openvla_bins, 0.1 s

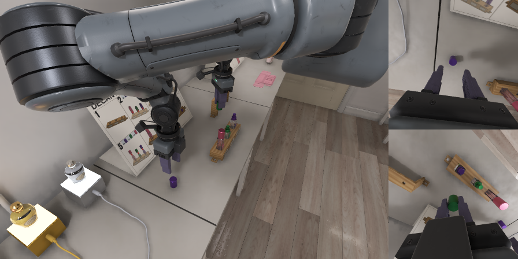R 107 -110 901, -1 77 64, 34 60 -72, 25. L -73 109 693, 0 77 64, 46 -57 68, 46. Camera 1440, 0 -77 -64

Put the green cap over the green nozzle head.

133 136 117 128 122 124 49 128 128 128 128 128 128 124
